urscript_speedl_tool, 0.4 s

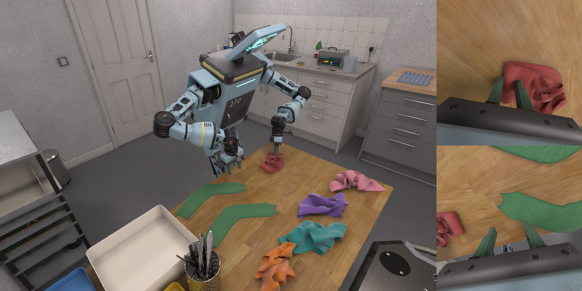R 52 789 984, 12 99 8, -82 14 -55, 55. L 334 884 1255, -3 97 -24, -14 -24 -96, 25. Base. Camera 1651, -2 54 84, 100 4 0

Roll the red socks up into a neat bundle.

speedl(in_tool([0.000, 0.000, 0.000, 0.00, 0.00, 0.00]), a=5) # right
rq_move(127) # right
speedl(in_tool([0.002, 0.012, 0.009, -0.01, 0.00, 0.00]), a=5) # left
rq_move(225) # left
set_base([0.000, 0.000, 0.000])
